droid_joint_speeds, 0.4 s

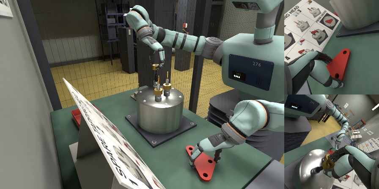R joints 105 68 -61 88 164 -103 -20, 518 -151 249, 0 0 -100, -21 98 0, 23, tips 11 21 104, 18 57 105, 3 57 105. L joints 90 73 -84 123 67 -61 83, 527 160 17, -1 -3 -100, -94 34 0, 64, tips 13 -3 105, 18 -79 106, 3 -80 106. Torso joints 144. Base. Camera 848 386 429, -39 -81 -44, -89 45 -3

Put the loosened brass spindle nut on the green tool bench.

[-0.10, 0.03, 0.42, -0.24, -0.14, -0.30, 0.54, 0.89, 0.000, 0.000, 0.000, 0.000, 0.000, 0.000, 0.000, 0.000, 0.000, 0.01, 0.01, 0.00, 0.01, 0.01, -0.01, 0.00, 0.40, 0.000, 0.000, 0.000, -0.002, 0.001, -0.002, 0.003, 0.001, -0.002, -0.003, 0.000, 0.000, 0.000]
